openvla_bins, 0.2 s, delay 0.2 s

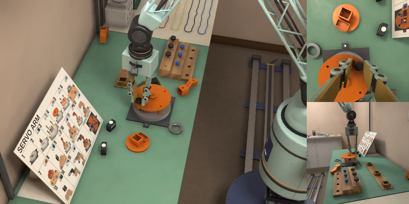R -58 -17 1767, -4 70 71, -91 -32 25, 33. Base. Camera 1339, 4 -71 -71

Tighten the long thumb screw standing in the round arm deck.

129 128 128 131 84 83 49 128 128 128
